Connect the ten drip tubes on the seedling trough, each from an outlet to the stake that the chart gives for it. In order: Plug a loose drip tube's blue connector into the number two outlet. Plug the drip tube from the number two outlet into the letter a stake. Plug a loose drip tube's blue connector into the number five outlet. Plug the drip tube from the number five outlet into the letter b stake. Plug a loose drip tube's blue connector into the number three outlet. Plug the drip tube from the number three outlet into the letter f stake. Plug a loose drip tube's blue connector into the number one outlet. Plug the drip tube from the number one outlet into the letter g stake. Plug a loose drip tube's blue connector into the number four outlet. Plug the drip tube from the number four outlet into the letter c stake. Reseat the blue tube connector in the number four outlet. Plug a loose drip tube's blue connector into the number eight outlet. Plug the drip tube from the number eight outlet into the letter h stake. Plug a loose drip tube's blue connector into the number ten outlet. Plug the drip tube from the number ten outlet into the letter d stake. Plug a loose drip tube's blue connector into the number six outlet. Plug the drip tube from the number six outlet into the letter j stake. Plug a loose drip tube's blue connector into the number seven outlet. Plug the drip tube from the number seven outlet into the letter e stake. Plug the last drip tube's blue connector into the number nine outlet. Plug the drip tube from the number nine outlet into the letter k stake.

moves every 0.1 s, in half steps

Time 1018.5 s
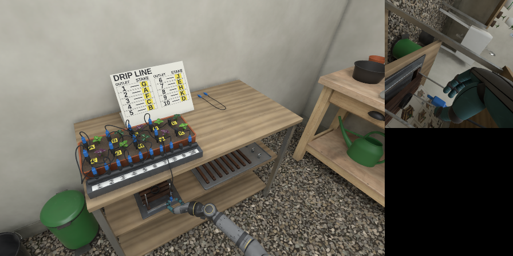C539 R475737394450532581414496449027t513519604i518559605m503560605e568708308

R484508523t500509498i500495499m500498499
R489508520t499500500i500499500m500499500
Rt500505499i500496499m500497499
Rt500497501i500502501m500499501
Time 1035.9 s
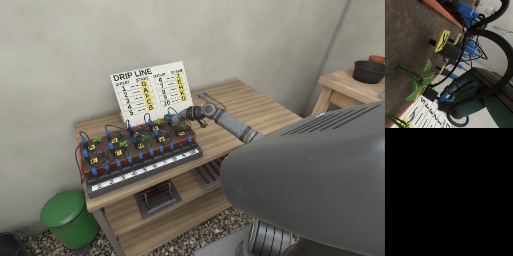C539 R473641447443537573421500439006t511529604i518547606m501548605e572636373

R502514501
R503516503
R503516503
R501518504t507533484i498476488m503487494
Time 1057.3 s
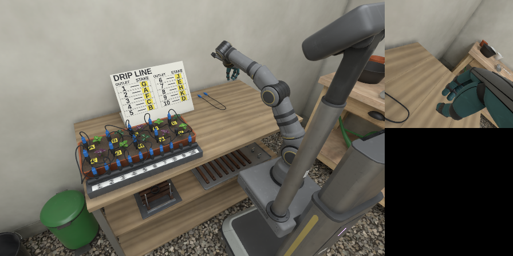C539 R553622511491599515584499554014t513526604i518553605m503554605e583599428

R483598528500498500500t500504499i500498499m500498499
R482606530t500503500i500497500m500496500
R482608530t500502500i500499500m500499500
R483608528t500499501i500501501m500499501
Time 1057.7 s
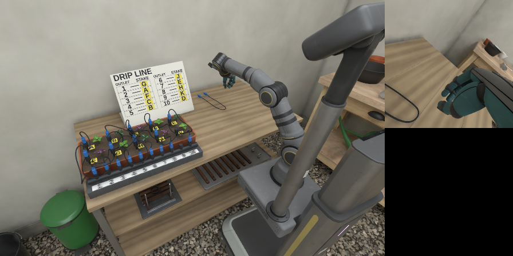C539 R550637515491599515584499555008t513530604i518550605m503550605e581600430

R483610526t500503500i500496500m500495500
R484610525501498502500i500496500
R484612523t500504500i500495500m500494500
R488606522t500504500i500495500m500495500
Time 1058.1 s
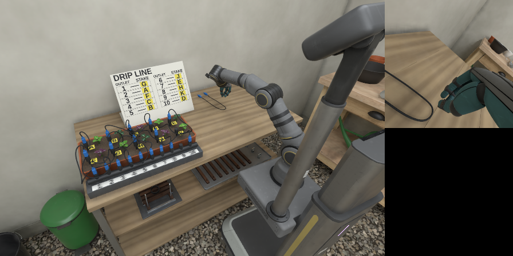C539 R547654519491599515583499555002t513532604i518547605m503546605e579604433

R491598519i500495500m500496500
R494582514t500504500
R496566509t500503499i500497499m500498499
R497542505t500506498i500496498m500498499
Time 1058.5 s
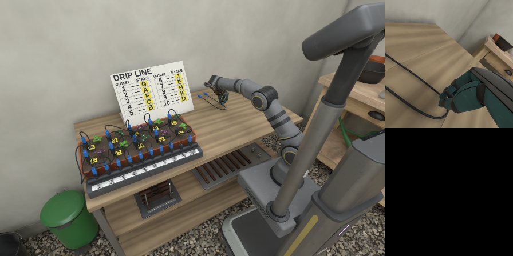C539 R546668522491599514583500555000t513535605i518544606m503542605e576609436

hold
hold
hold
Ri499496499
hold
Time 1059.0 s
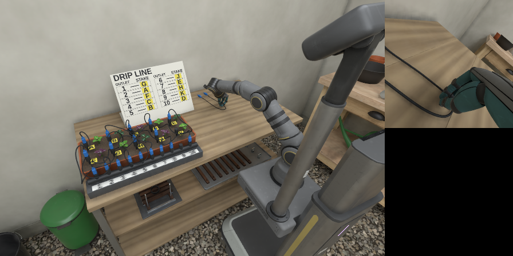C539 R546670522491598515583500555000t513536604i518543605m503541605e576609436

hold
R501504502
R501506504
R501510504
R501510502
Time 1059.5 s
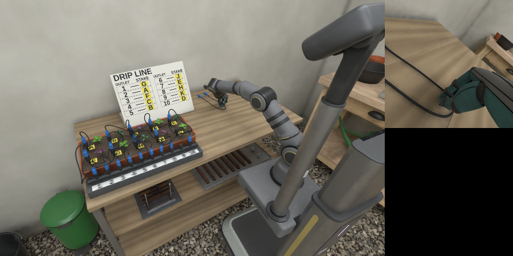C539 R546671522491598515583500555000t512536604i518543605m503541605e575610436

R501508502
R500508500
R502506499
R502506499
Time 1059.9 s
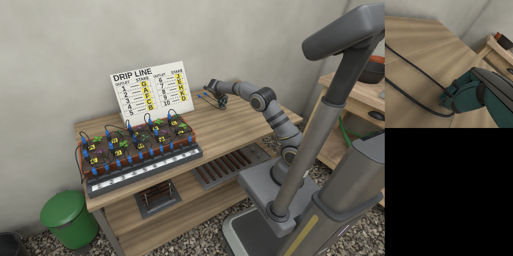C539 R546673522491598515583500555000t512536604i518543605m503541605e575610437

hold
R502504501
R502504501
hold
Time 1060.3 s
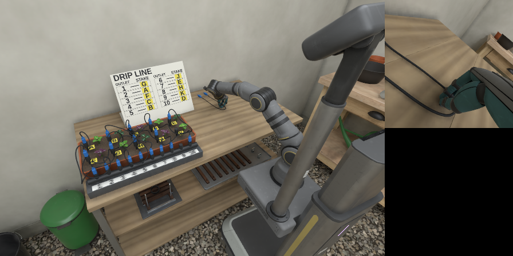C539 R546673522491598515583500555000t512536604i518543605m503541605e575610437

R502504501
hold
R500504500
R500500500
R500498500
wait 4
R502500499
R507500494
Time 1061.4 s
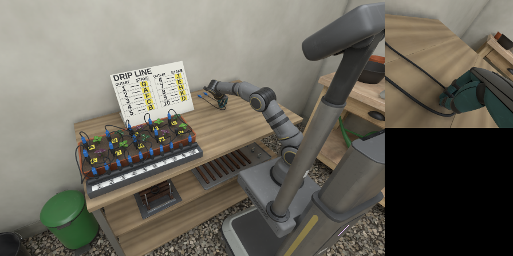C539 R546674522491598515583500555000t512536604i518543605m503541605e575610437

R511500486
R517502478
R521502471
R527504463
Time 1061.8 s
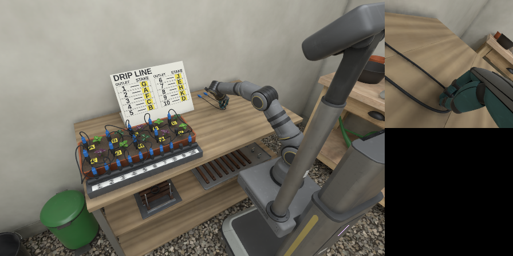C539 R547674520491598515583500556000t512536604i518543605m503540605e576607434

R533504455
R537506449m500499500
R539508447
R538510445
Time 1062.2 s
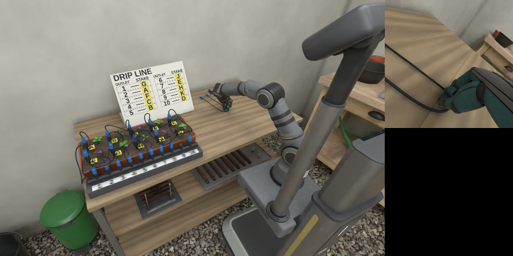C539 R552674513490598515583500556000t513535604i518543605m503539604e580601429

R538510445
R540510445
R540512445
R539512443
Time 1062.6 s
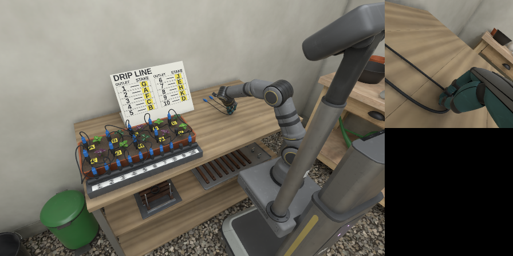C539 R557674506490598515583500556000t514536604i518544606m503538603e584595423

R539512443
R539512443
R539512443
R539514443
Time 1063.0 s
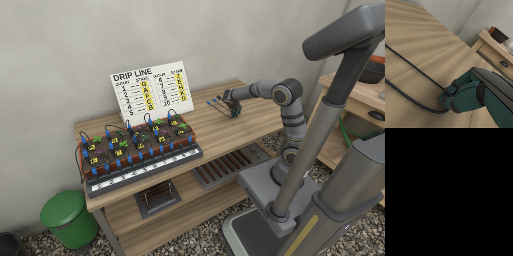C539 R563674496490598516583500556000t514536604i518544606m504537603e589591417

R540514445
R535514450
R531514457
R527512465
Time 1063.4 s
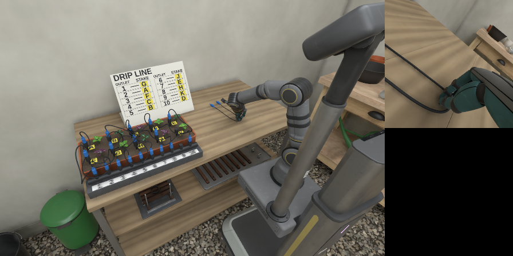C539 R568674490490598516583500556000t514536604i518544606m504537603e594588412

R523512472
R517512480
hold
hold
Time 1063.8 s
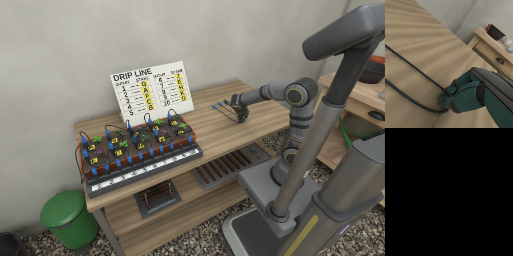C539 R570674485490598516583500556000t514536604i518544606m504537603e597587410

hold
R504510499
R502498499t500508497i499493497m500501501
R499484504t500510496i499492496m500500501
R492462517498502499500t500507498i499494498m500502501
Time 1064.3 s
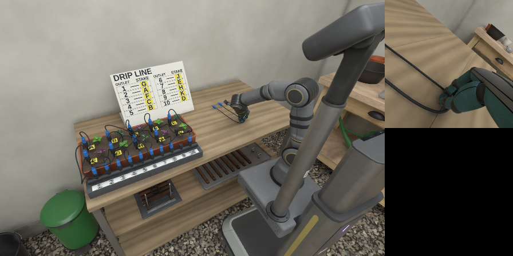C539 R571674485491598515583500555000t513537604i517543605m504538603e597587409

R482444532500504500500t500501499i500499499m500506501
R468446555498506501500t500493501i500505500m500510501
R453458576500508500500t500496501i500502500m500507502
R445470595500510500500t500492501i500507500m500509501
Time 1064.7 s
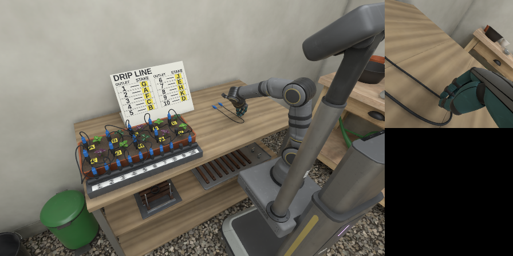C539 R568667490491599514584500554000t513534604i518546605m503544604e595588412

R439476603499512498500t500497500i500503500m500504500
R438478608500512500500t500493500i500507500m500507500
R438480608500512500500t500498500i500501500m500502500
R438488608500510500500t500494500i500505500m500505500
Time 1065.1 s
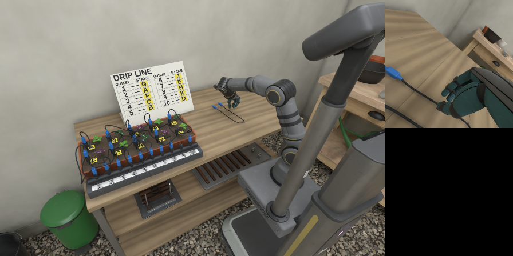C539 R558663507493599514588500548012t513527605i518552605m503552605e584596424

R444500606500508500500m500504500
R450516598
R459528589
R469532574
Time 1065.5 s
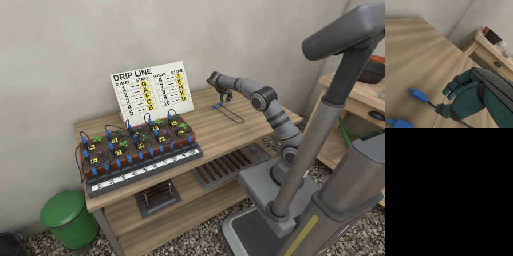C539 R550663521494599514590500545019t513524604i518555605m503556605e575611437

R477528557
R486518537
R492510521
hold
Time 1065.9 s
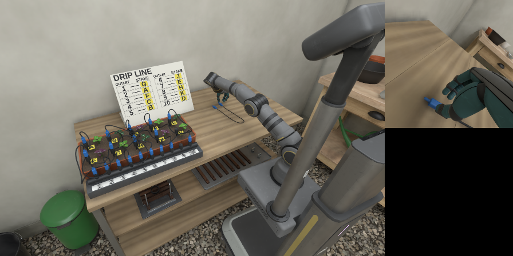C539 R547667529493599514590500545020t513523604i518555605m503556605e572623444

hold
hold
hold
hold
R500502500502490501500
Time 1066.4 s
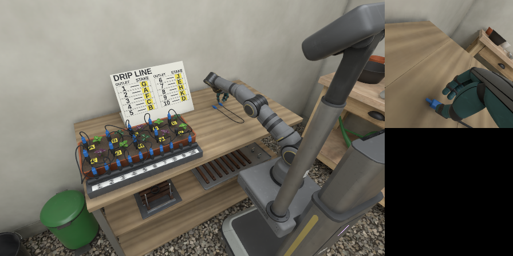C539 R547667530493599514589500545020t513523604i518555605m503556605e572623444

R500508500503478503500
R500512500503474503500
R502514499
R500516500
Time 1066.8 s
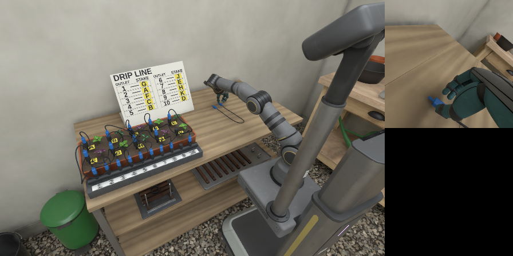C539 R546669530490598515584500554020t513523604i518555605m503556605e574617441

R500516500
R500514500
R500510500
R502508499
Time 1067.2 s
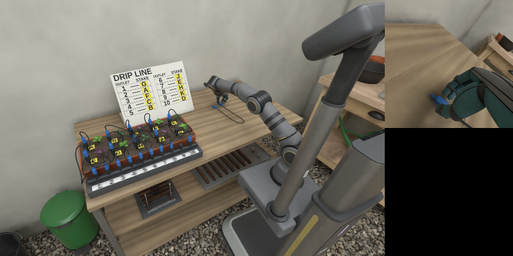C539 R546671530490598515583500555020t513523604i518555605m503556605e574617441

R501508498
hold
R501506498
hold
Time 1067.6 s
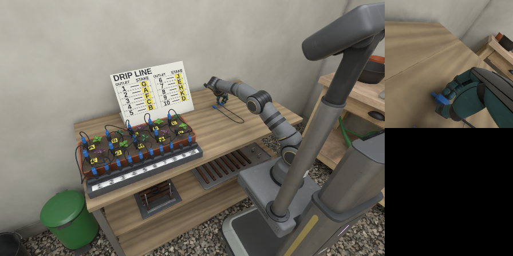C539 R546672530490598515584500555020t513523604i518555605m503556605e574617441

R502504499
R501504502
hold
R500504500
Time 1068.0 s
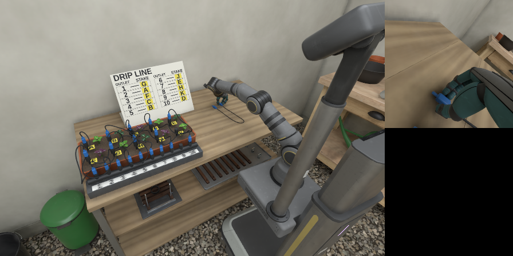C539 R546673530490598515584500555020t513523604i518555605m503556605e574617441

R500504500
hold
R500504500
hold
R502504499
R500500500
hold
Rm500500501
hold
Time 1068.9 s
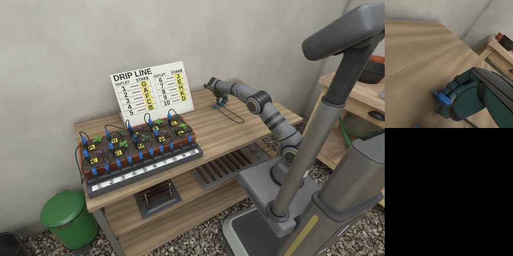C539 R546673529490598515584500555020t513523604i518555605m504556605e573617441

R502500501
hold
Rt500505500i500495500m500495500
Rm500495500
R500500500t500505500i500495500m500495500
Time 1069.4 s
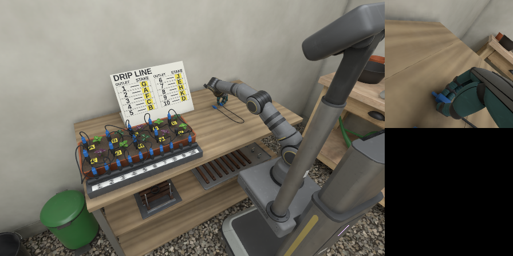C539 R546673530490598515584500555012t513527605i518552605m504552605e574617441

Rt500505500i500494500m500495500
Rt500499500i500496500m500495500
Rt500504499i500497499m500499499
Rt501511496i500495497m500498498
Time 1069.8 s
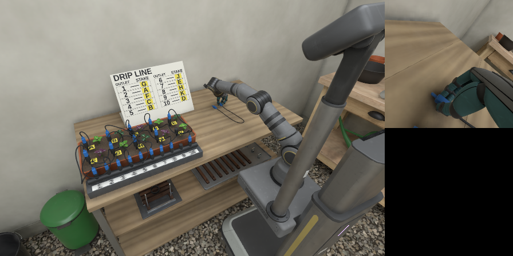C539 R546673530490598515584500555010t513527605i518549606m504550605e574617441

Rt502518494i500492496m500497498
Rt502517494i499491496m500496498
Rt501516494i499490496m500495498
hold
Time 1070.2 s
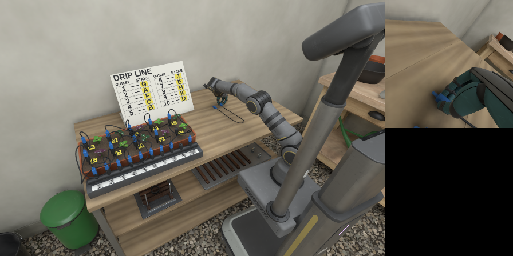C539 R546673530490598515584500555008t513529604i517550605m503550605e574617441

hold
R504482499
R505464496500498500500
R506438492501490498500
R506422486505480494500
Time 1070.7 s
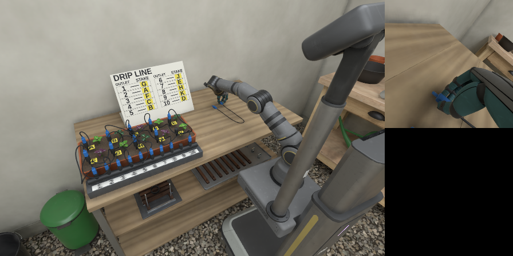C539 R546670529490598515583500556008t513529604i517550605m503550605e574615440

R508424483506468492500
R510434483507458490500
R512446484507452488500
R510452485509448487500
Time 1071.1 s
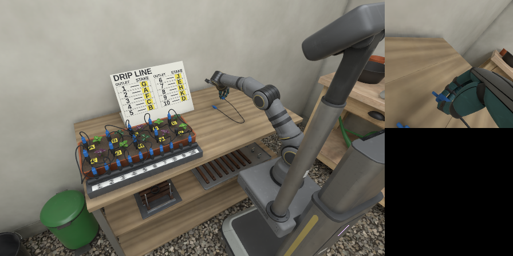C539 R547660527492598516573495568008t513529604i517550605m503550605e578605434

R510456485509448487500
R510456485509448487500
R510458485509448487500
R510456485509448487500
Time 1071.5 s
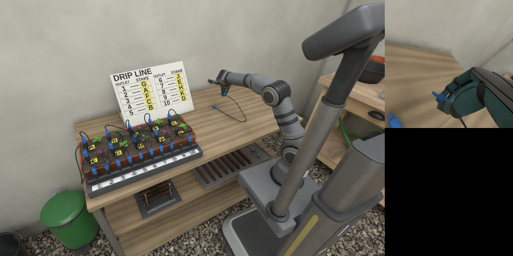C539 R549653525494598519552487585008t513529604i517550605m503550605e584597427

R510456485509448487500
R510456485509450487500
R513454486509450487500
R513452488509448487500
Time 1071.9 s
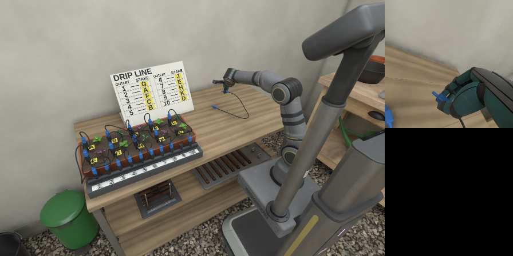C539 R550646522495597522523479595008t513529604i517550605m503550605e591592421

R513450488509448487500
R516448489509448487500
R515446487509448487500
R515446487509448487500
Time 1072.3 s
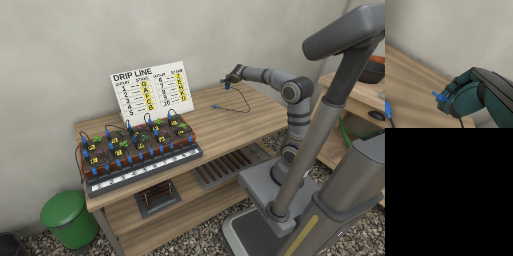C539 R552639520496597525495474597008t513529604i517550605m503550605e597588416

R513446488509448487500
R513446488509448487500
R512444490511448486500
R512444490513448486500
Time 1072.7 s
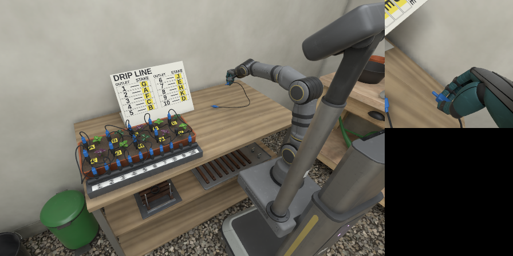C539 R554632519495596528472472592008t513529604i518550605m503550605e602586413

R510444493516450483500
R511442495522454483500
R508442498528458481500
R506442498534462482500
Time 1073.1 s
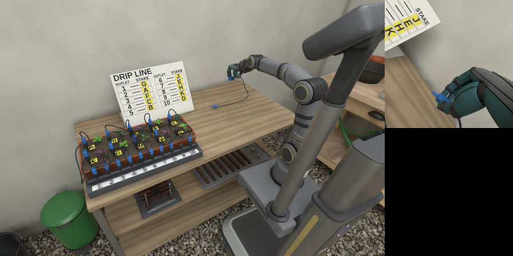C539 R555622518495593536445467577008t513529604i518550605m503550605e605586410

R506446500539466482500
R506446500541468484500
R506446500541468484500
R506444500541468484500
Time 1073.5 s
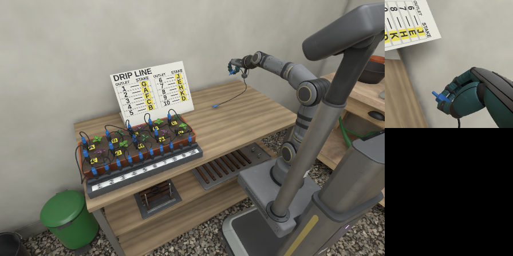C539 R556613518495584553430459558008t513529604i518550605m503550605e606585406

R504446501541468482500
R505444503541468484500
R505444503541468484500
R505446503541468484500
